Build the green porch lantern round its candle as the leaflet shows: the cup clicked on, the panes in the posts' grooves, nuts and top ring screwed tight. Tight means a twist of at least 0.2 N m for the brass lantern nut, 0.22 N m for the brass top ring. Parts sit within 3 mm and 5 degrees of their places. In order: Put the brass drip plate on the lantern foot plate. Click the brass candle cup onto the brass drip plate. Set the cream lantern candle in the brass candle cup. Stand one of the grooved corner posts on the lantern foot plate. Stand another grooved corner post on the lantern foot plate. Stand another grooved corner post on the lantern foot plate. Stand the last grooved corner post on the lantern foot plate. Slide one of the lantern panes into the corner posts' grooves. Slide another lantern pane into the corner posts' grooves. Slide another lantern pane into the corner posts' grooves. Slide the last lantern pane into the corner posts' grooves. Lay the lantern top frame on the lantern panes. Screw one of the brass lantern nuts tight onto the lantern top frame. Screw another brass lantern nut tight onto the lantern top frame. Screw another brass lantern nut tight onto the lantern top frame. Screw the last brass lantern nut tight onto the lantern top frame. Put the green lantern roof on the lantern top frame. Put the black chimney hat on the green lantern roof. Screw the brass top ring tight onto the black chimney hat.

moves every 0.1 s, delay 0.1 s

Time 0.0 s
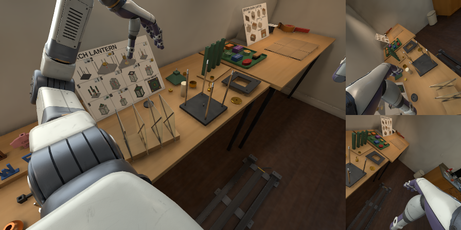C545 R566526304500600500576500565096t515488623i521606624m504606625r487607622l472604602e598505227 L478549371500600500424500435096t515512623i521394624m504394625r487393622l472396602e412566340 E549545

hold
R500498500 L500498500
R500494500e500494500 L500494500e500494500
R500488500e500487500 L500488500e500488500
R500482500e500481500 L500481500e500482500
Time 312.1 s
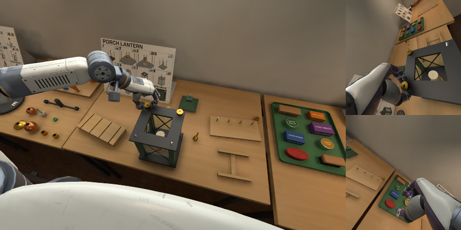C555 R620587296500600500526500597022t515521624i515573625m506543574r490540566l479540559e634549192 L474618343500600499410500456031t515476625i524431625m506430625r490460566l479461559e377561300 E514555

L501500501500455500500
L500500501501452500500
L501499501501449501500
L501500501500446501500
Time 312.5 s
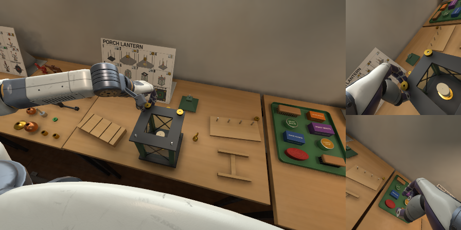C555 R620587296500600500526500597022t515521624i515573625m506543574r490540566l479540559e634549192 L474618343500600499447500415031t515476625i524431625m506430625r490460566l479461559e380568301 E514555

L501500501500444501500t500494500i500504500m500505500
L500501500500443501500e552525534
L500500499500463501500i500505500m500505500e535505525
L500500500500506502500t500497499i499500500m500500499
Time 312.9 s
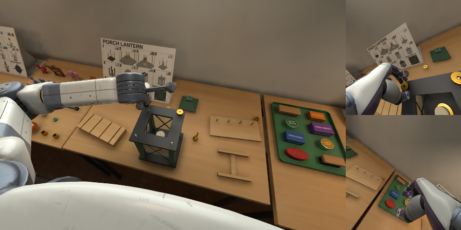C555 R620588296500600500526500597022t515521624i515573625m506543574r490540566l479540559e634549192 L474618343502600500530500405023t515472625i524434625m506435625r490460566l479461559e399578315 E514555

L499500500500540501500t501492498i499503500m500503499r500500498l500500499
L497500499500555501500t501487496i499504499m500505498r500500497l500500497
L497500499500557500500t500485495i500506498m500506498
L498500501500554500500m500506498r500500497l501500497
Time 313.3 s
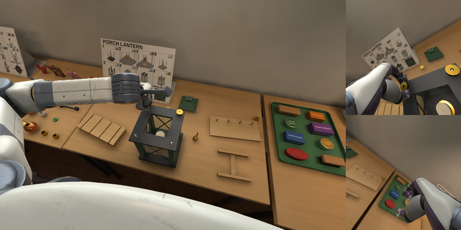C555 R620588296500600500526500597022t515521624i515573625m506543574r490540566l479540559e634549192 L474618343500600500488500401019t518469624i523436625m506436625r490460564l479461558e388572309 E514555

L499500501500551500500t498489497r500500497l501499498
L499500502500547500500t497489497l501499498
L499500502500544499500t498488497r500500497l500500498
L499499502500543499500l500500498
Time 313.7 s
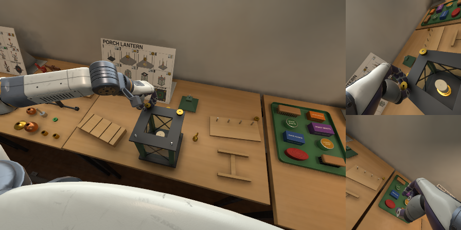C555 R620588296500600500526500597022t515521624i515573625m506543574r490540566l479540559e634549192 L474618343499600500420499440017t518469624i524437624m506436625r490460561l479460555e378564300 E514555

L500499502500543499500t498489497r500499497l500500498
L500500502500543499500t497491497i499503499l500499498
L500500502499547499500m500505498r500499498
L501500502499553499500t497492497r500499498l500499499
